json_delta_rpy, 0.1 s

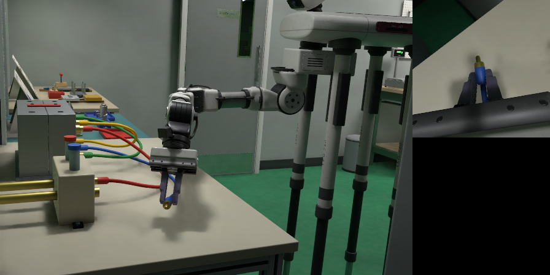R 665 576 917, 11 61 -79, 98 -17 0, 18. Base. Camera 698 1577 1281, -11 -97 -21, -99 10 6

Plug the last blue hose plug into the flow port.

{"arm": {"position": {"x": 7.7, "y": -12.8, "z": 0.8}, "rotation": {"roll": -0.2, "pitch": 0.2, "yaw": -6.2}, "grip": 0.00}}
